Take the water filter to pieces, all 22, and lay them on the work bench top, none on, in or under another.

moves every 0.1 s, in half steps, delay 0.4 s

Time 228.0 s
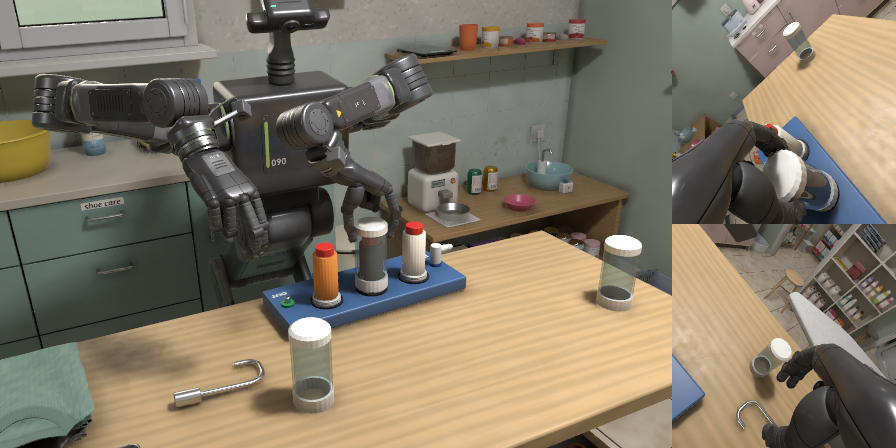C523 R462593457501600500572500430050t515514624i524579626m506580625r490540566l479539559e379552518 L510607497501600502405502468050t515486625i524421626m506421625r490457556l478458551e529555555

Lt500506500i500495500m500495500r500501501l500501501
Lt500510500i499489500m500490500r500502504l500500503
Lt500512500i499486500m500487500r500501503l500501504
Li499492500m500491500r500501507l501503504
Lt500504500m500496500r500501505l501502505
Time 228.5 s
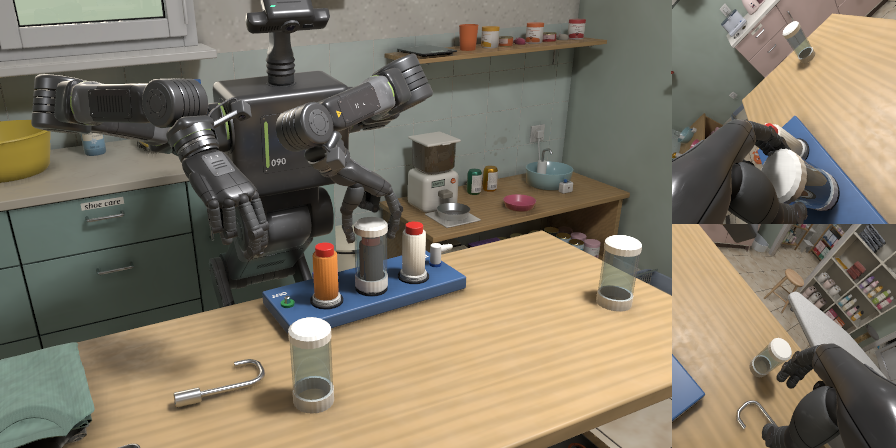C523 R461593457501600500571500430050t515514624i524579626m506580625r490540566l479539559e379552518 L510607497501600502405502468056t515489625i524418626m506418625r490457556l478458551e530555555

Lr500501505
L501496502500502500500
L502486504500514500500r500500502l500500502
L502478504500528500500
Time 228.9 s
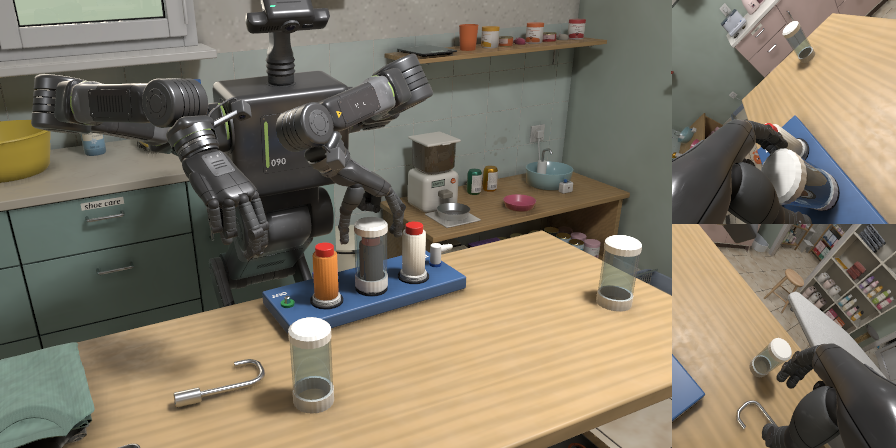C523 R461593457501600500571500430050t515514624i524579626m506580625r490540566l479539559e379552518 L510607497501600502405502468081t515501625i523405626m506405625r490459562l478461556e530555555

L502480504498540501500e530490509
L500490504498550501500e541504508
Re502500499 L501496502500570500500
L501498502500590500500
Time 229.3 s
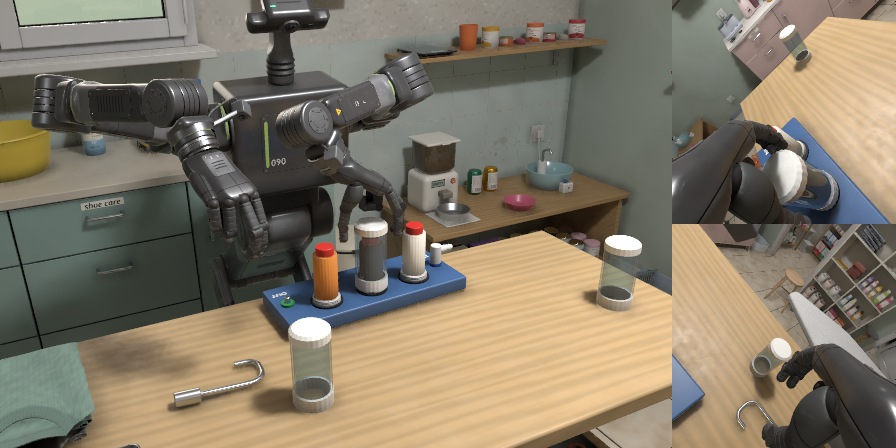C523 R461593457501600500571500430050t515514624i524579626m506580625r490540566l479539559e379552518 L510606497501600502403502474081t515501625i523406626m506405625r490460566l479461559e530554555

L501492502498600501500
L501502506500602500500
L502498504500602500500
L501498502501602502500
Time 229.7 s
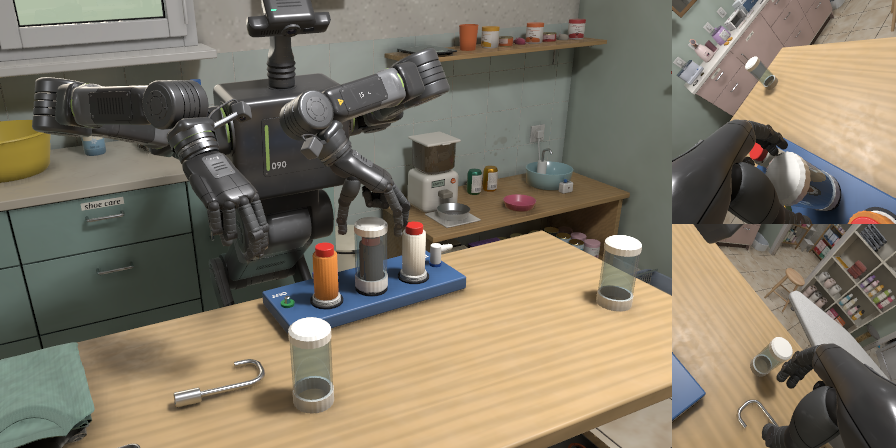C523 R461593457501600500571500430050t515514624i524579626m506580625r490540566l479539559e379553518 L510604496502600501401502515081t515501625i523406626m506405625r490460566l479461560e538552558

L501500502499602503500
L502498504498602501500e578534542
L500498504498602501500
L502496504501602502500
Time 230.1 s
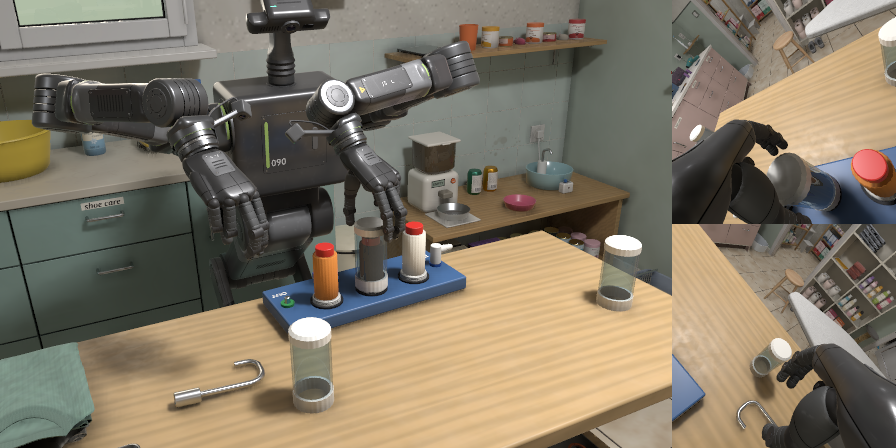C523 R462593457501600500571500430050t515514624i524579626m506580625r490540566l479539559e379552518 L509604497502600500435502576081t515501625i523406626m506405625r490460566l479461560e555550565

L501502502501602502500
L502498499499600503500
L502498499499596503500
L503498501501598502500
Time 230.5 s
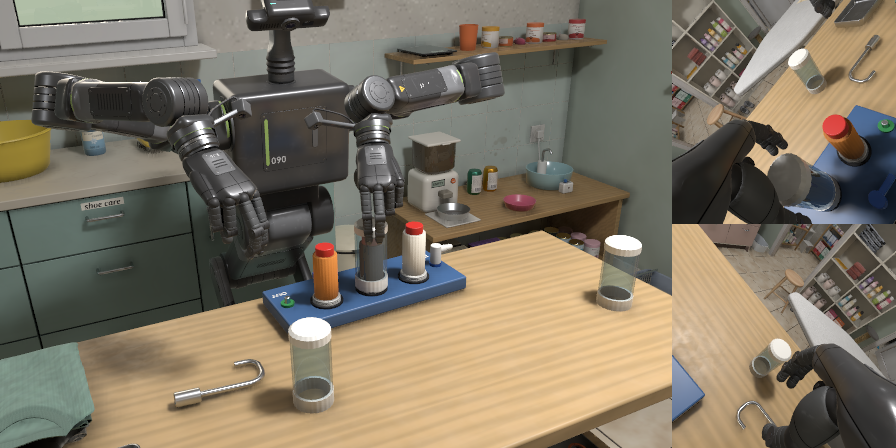C523 R462593457501600500572500430050t515514624i524579626m506580625r490540566l479539559e379551519 L509604498502600498501502600081t515501625i523406626m506405625r490460566l479461560e570556573

L502498504500600500500
L501498502500602500500e457534455
L501498502498604501500
L499498503500602500500e426502443
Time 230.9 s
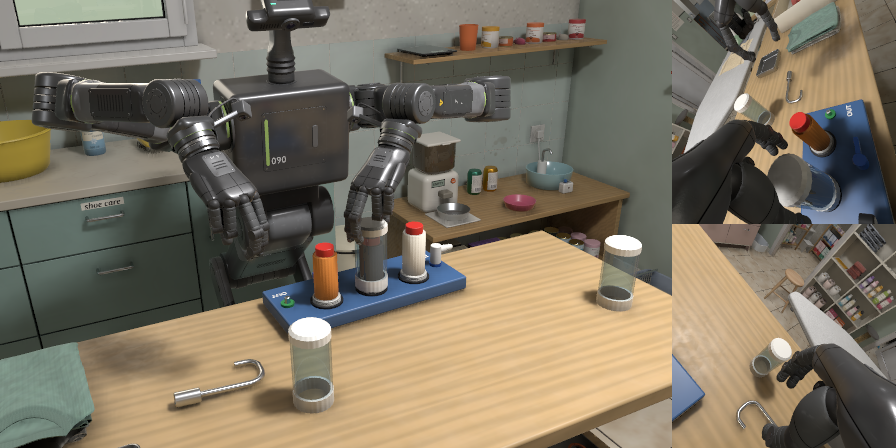C523 R462593457501600500571500430050t515514624i524579626m506580625r490540566l479539559e379551519 L510604498500600498564501577081t515501625i523406626m506405626r490460566l479461560e576567575

L500496504500588500500
L500498504500568500500
L501506506500550500500
L501518506500540500500
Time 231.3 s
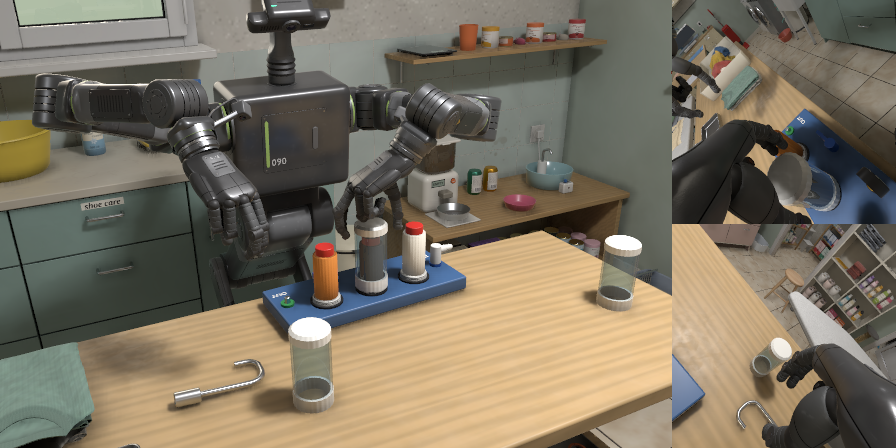C523 R462593457501600500571500430050t515514624i524579626m506580625r490540566l479539559e379552518 L511604499498600499599502516081t515501625i523406626m506405626r490460566l479461560e568575567

L502518504499524498500
hold
L502500504500502500500
L500498504m500501500
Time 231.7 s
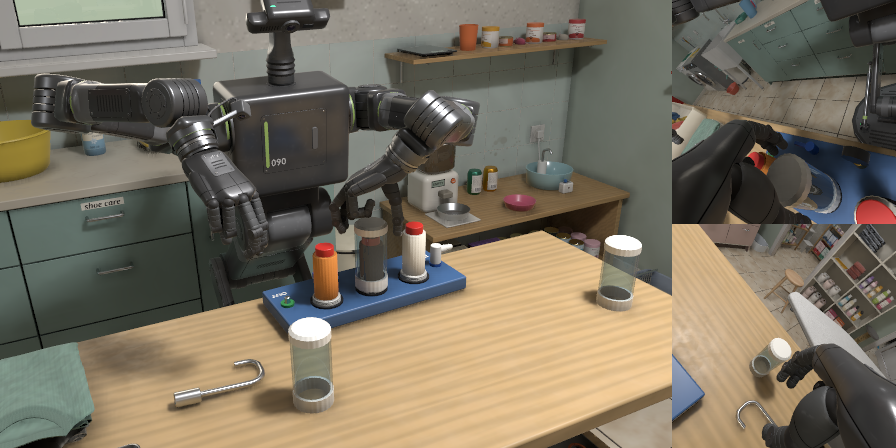C523 R461593457501600500571500430050t515514624i524579626m506580625r490540566l479539559e379552519 L511605499498600500596502471081t515501625i523406626m506405626r490460566l479461560e555574559

L500498504500500500500t500496500i500504500m500505500
hold
Lm500505500
Lt500497500i500504500m500505500
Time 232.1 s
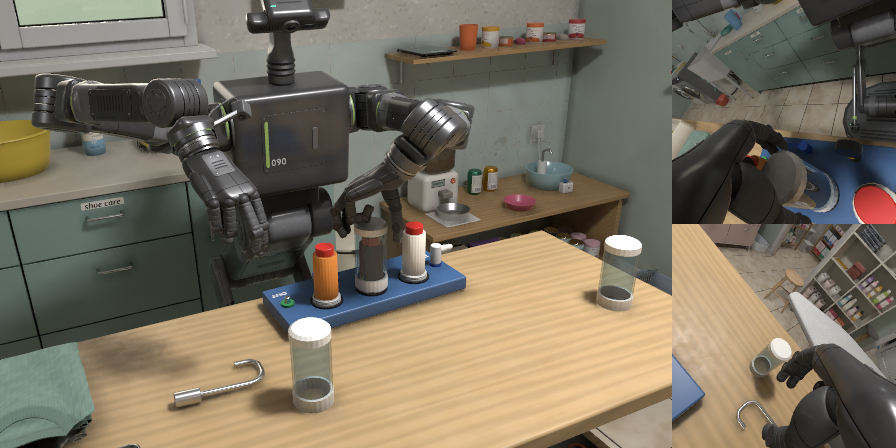C523 R462593457501600500571500430050t515514624i524579626m506580625r490540566l479539559e379551519 L511607499498600500593502463081t515501625i523406626m506405626r490460566l479461560e552575557

Lt500497500m500505500
Lt500497500i500504500m500505500
Lt500497500i500504500m501505500
Lt500497500m501505500
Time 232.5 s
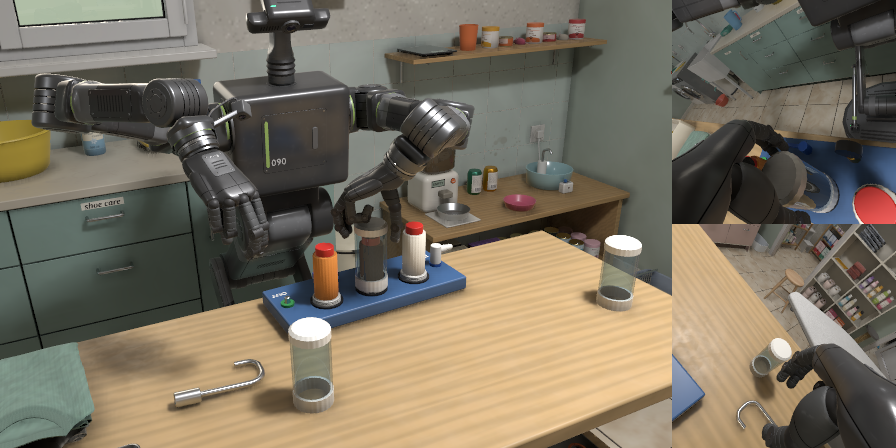C523 R461593457501600500572500430050t515514624i524579626m506580625r490540566l479539559e379552519 L511607499498600500593502464072t515497625i523409626m506411626r490460566l479461560e552575557

Lt500497500i500504500m500505500
Lt500497500i500504500m500505500
Lt500496500i500504500m500506500
Li500504500m500501500
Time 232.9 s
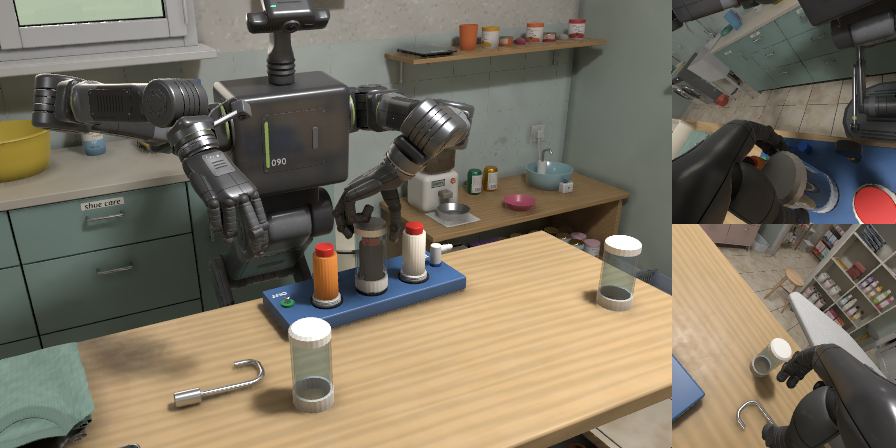C523 R461593457501600500571500430050t515514624i524579626m506580625r490540566l479539559e379552519 L511607499498600500593502464063t515494625i523415626m506417626r490460566l479461560e552575557

Lt500496500i501505500
Lt500501500i501505500
Li500502500
Lt501490499i499505499m500507498r500500499l500500499
Lt501476496i499511498m500513497r500500497l501500497
Lt503464492i498517497m499518495
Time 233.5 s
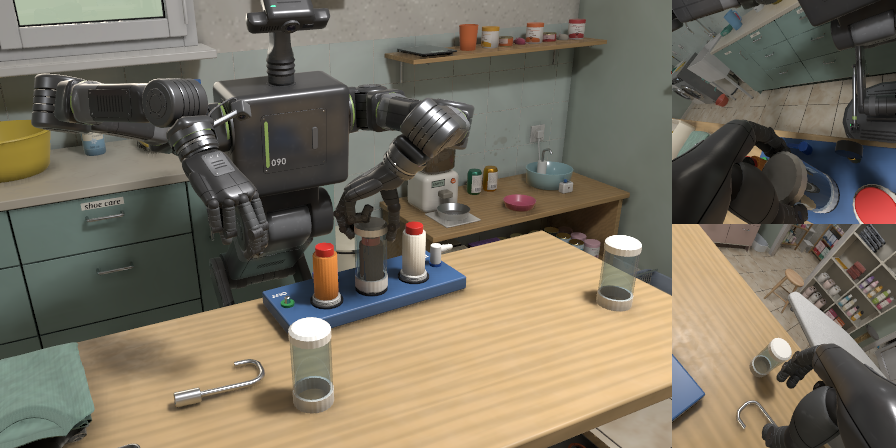C523 R461593457501600500571500430050t515514624i524579626m506580625r490540566l479539559e379552519 L511607499498600500593502464054t515490625i523421626m506420626r490460566l479461560e552575557

Lr500500497
L502498504500496500500t503465491i498519496m499519494r500500497l501500497
L500498504500486500500e515496508
L500498504500474500500r500500497
L502498504500460500500m500519495r500500497l500500498
L502498504500450500500
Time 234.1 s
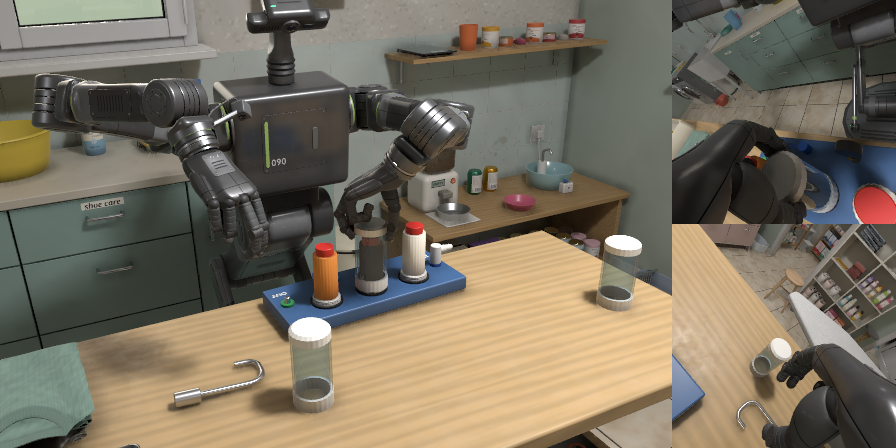C523 R462593457501600500571500430050t515514624i524579626m506580625r490540566l479539559e379552519 L511607499498600500593502464050t515487624i523422625m506422625r490460563l479461557e552575557

L502498504498444501500
L501500502498444501500r500499498l500499498e548498533
L503500501500444500500
L503500501500444500500
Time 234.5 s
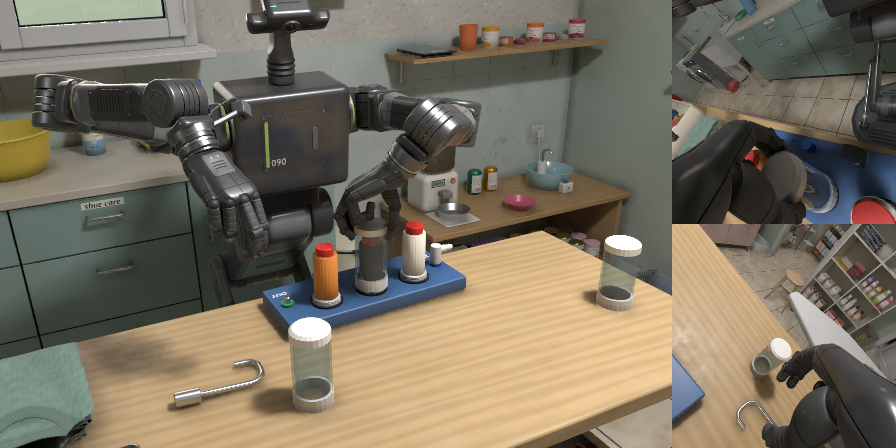C523 R462593457501600500572500430050t515514624i524579626m506580625r490540566l479539559e379552519 L511607499498600500598502479050t515487624i524423625m506422625r490460560l480461554e558575560

L501500502500444500500r499499499l500499499
L501498502500444500500
L504498503500446500500e526474527
L504498503500446500500r500498499l500499500
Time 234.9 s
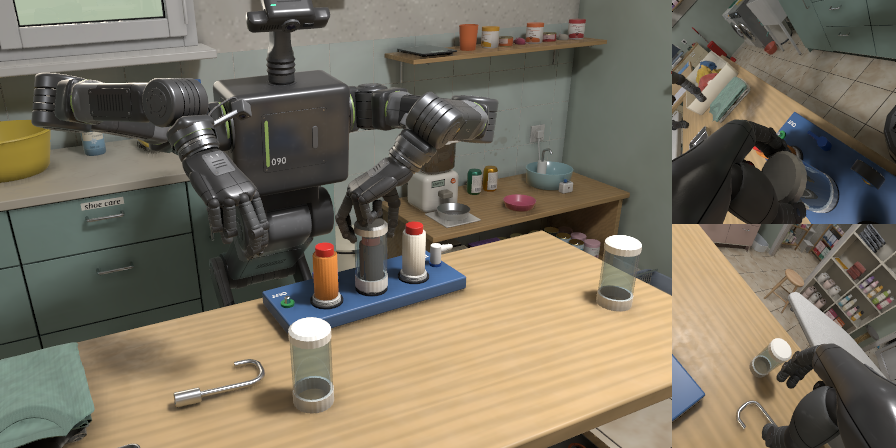C523 R462593457501600500572500430050t515514624i524579626m506580625r490540566l479539559e379551519 L510607499498600499598502517049t514487624i524423625m506422625r491459557l479460552e568575566

L502498504500444500500
L502498504499444498500
L502500504499444498500
L502498504500446500500
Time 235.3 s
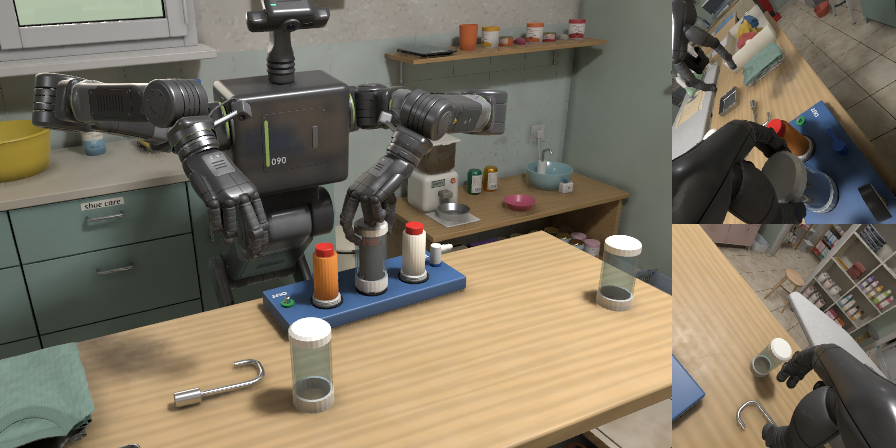C523 R462593457501600500571500430050t515514624i524579626m506580625r490540566l479539559e379551519 L510607499499600499585502553049t515487624i524423625m506422625r490459557l479459551e574572572

L502498504500446500500e493462504
Re502502499 L502498504500444500500
L502498504502444499500
L502498504502444499500
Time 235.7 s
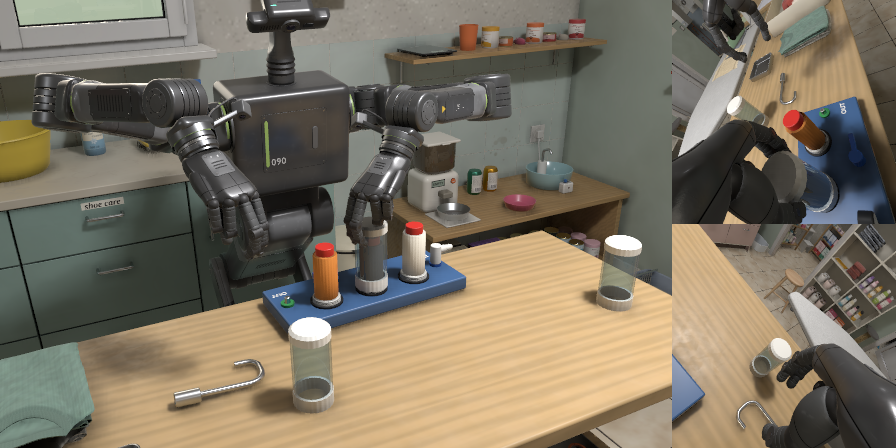C523 R461593457501600500571500430050t515514624i524579626m506580625r490540566l479539559e379551519 L510607498500600498558502581049t515487624i524423625m506422625r490457556l478458551e576566576

L502498504500444500500
L502498504500446500500
L502498504502446499500
L502498504502444499500
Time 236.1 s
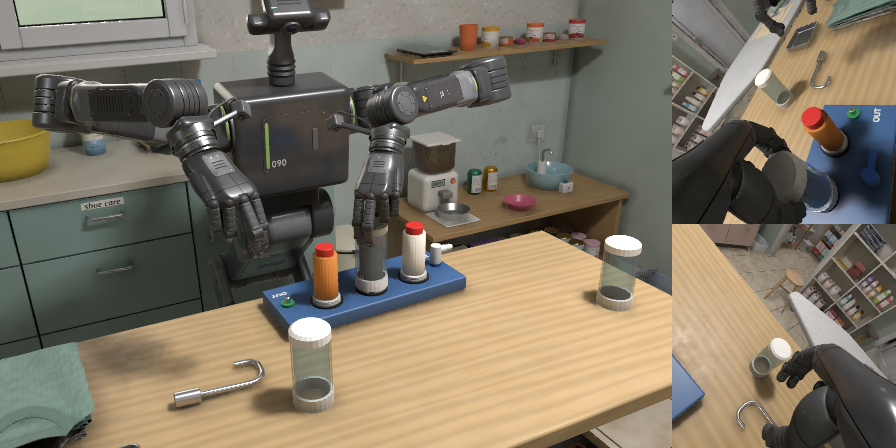C523 R462593457501600500572499430050t515514624i524579626m506580625r490540566l479539559e379551519 L509607498500600498524502597049t515487624i524423625m506422625r490457556l478458551e574558577

L502498504502444499500
L502498504500444500500
L502498504500446500500e454482475
L500500504500446500500
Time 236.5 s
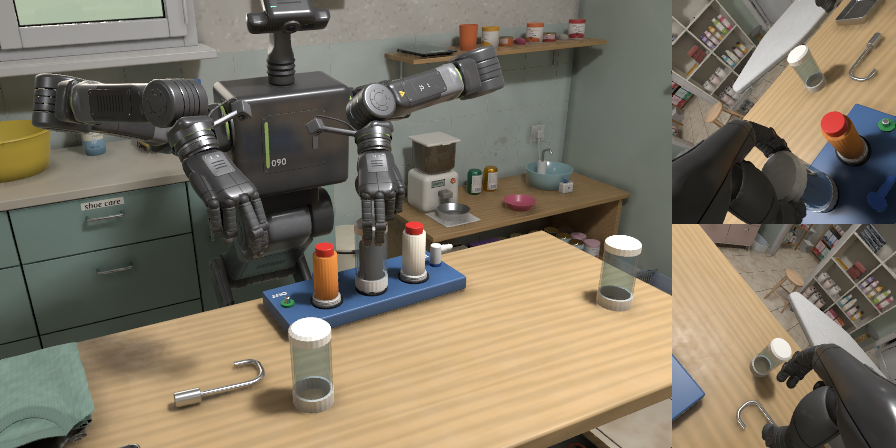C523 R461593457501600500571500430050t515514624i524579626m506580625r490540566l479539559e379552519 L509607498501600498486502599049t515487624i524423625m506422625r490457556l478458551e569553574

L500500504502446499500
L500500504502444499500
L500498504500444500500
L500498504500446500500e452498478
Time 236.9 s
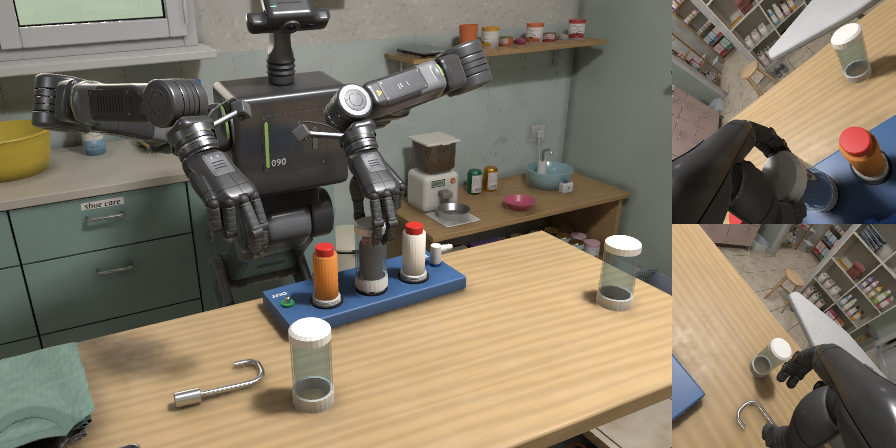C523 R461593457501600500571500430050t515514624i524579626m506580625r490540566l479539559e379551519 L510607497501600499450502586049t515487624i524423625m506423625r490457556l478458551e561550569

L500498504500446500500
L500498504500446500500
L500498504501446502500
L500498504501446502500e463532474
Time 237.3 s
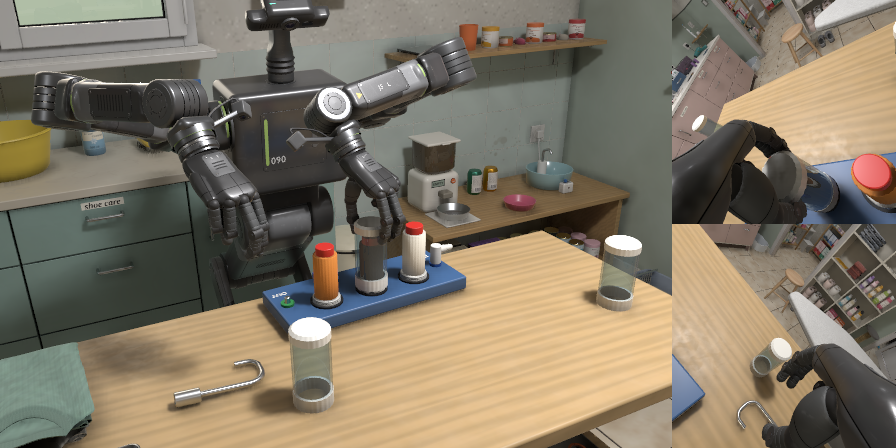C523 R461593457501600500572500430050t515514624i524579626m506580625r490540566l479539559e379551519 L510607497502600499421502561049t515487624i524423625m506423625r490457556l478458551e551549564

L500498504500446500500
L500498504500446500500
L499498503500446500500t501465491
L500498504500450500500e455504488
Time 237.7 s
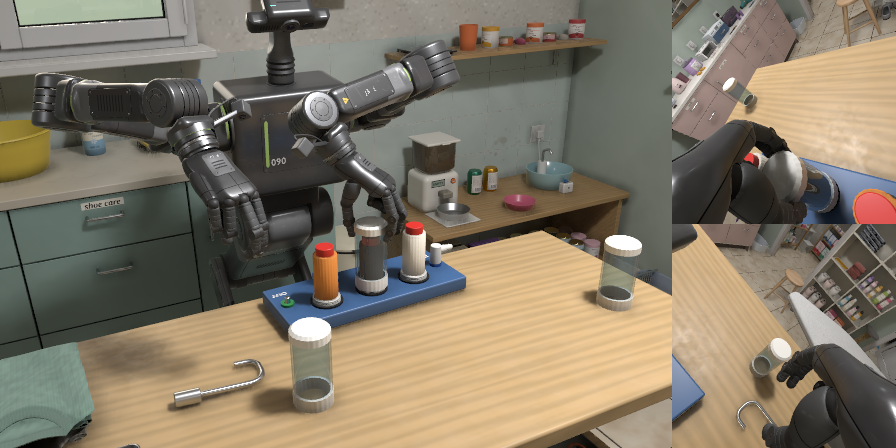C523 R461593457501600500571500430050t515514624i524579626m506580625r490540566l479539559e379551519 L510607497502600500404502527049t516487624i524423625m506423625r490457556l478458551e543549560

L500498504500458500500e458492493
Re502498499 L500498504500472500500
Le483496498
Re503512496
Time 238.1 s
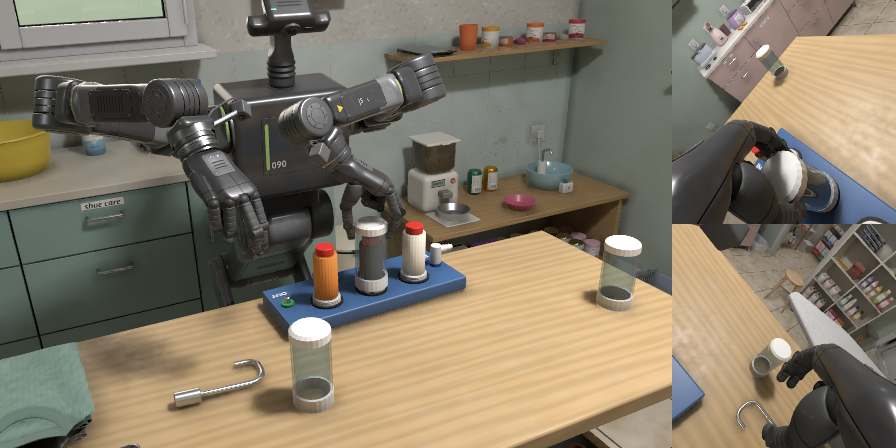C523 R462593457501600500571500430050t515514624i524579626m506580625r490540566l479539559e379552518 L511607497502600501401502489049t515487624i524423625m506423625r490457556l478458551e536555556

Le496496500
hold
hold
L500500504
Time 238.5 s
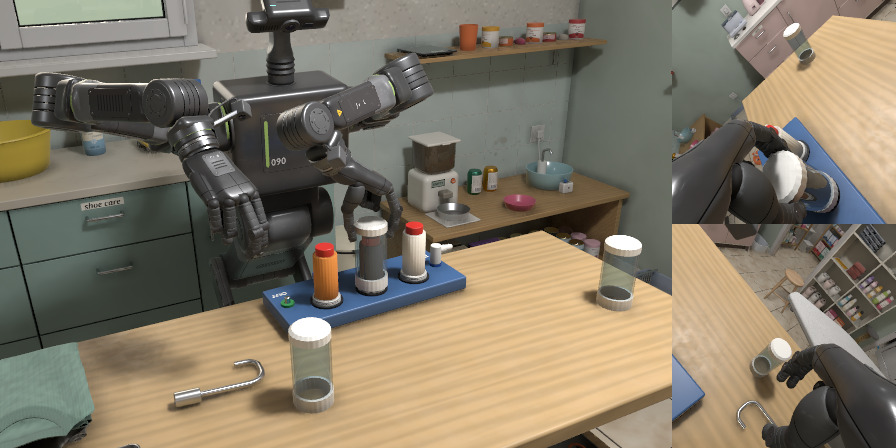C523 R461594457500600501571500430050t515514624i524579626m506580625r490540566l479539559e379551519 L511607497502600502405502468049t515487624i524423625m506423625r490457556l478458551e530554555

Lt501473495i498515498m501514496
Lt500491499i499505499m500505499
Lt500501500i500499500m500499500
Lt500501500i500499500
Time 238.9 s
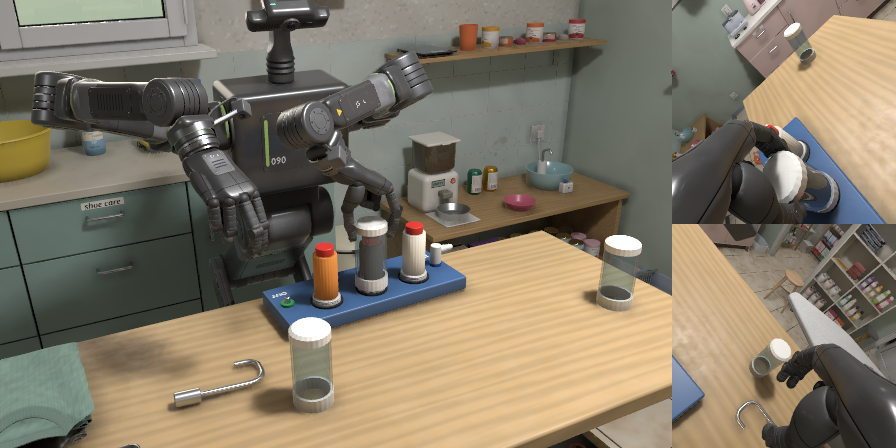C523 R462593457501600500571500430050t515514624i524579626m506580625r490540566l479539559e379551519 L511607497502600502405502468049t515487624i524423625m506423626r490457556l478458551e529553555

Lt500501500i500498500m500498500
L501500502t500502500i500498500m500498500
Lt500505500i500495500m500495500r500501501l500501501
Lt500508500i499489500m500490500r500500503l500500503
L502498504t500511500i499486500m500486500r500501504l500501503
Lt500508500i499490500m500490500r500502507l501502506
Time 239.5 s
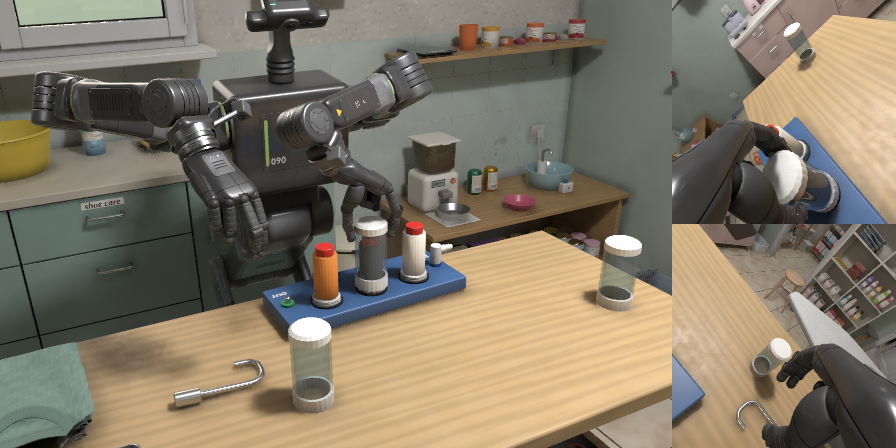C523 R461593457501600500571500430050t515514624i524579626m506580625r490540566l479539559e379551519 L511607497502600502405502468054t515490624i525421625m506420626r490457556l478458551e529554555

Lt500504500r500501504
Lr500499503l500500503
L501496502r500500502l500500502
L499484503500512500500r500501503
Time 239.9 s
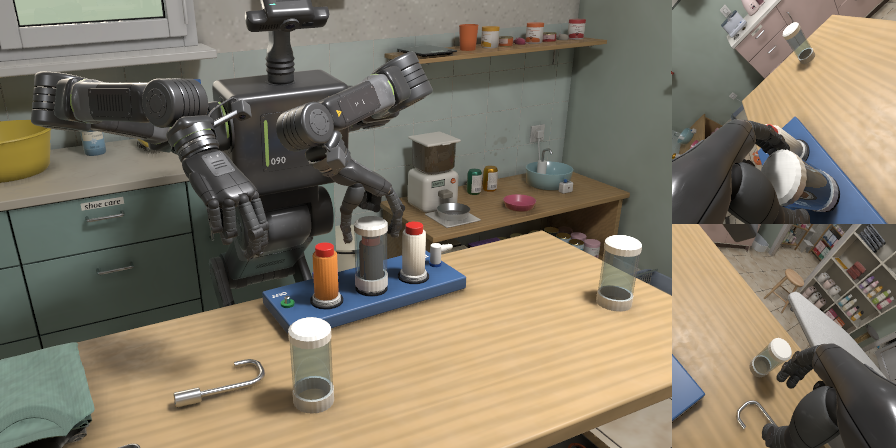C523 R461593457501600500571500430050t515514624i524579626m506580625r490540566l479539559e379551519 L511607497502600502405502469072t515497624i524410626m506411626r490458559l478459553e530554555

L499474503500528500500e515490508
L499478503498540501500l500500501
L502492504500550500500e542506507
L502496504500570500500
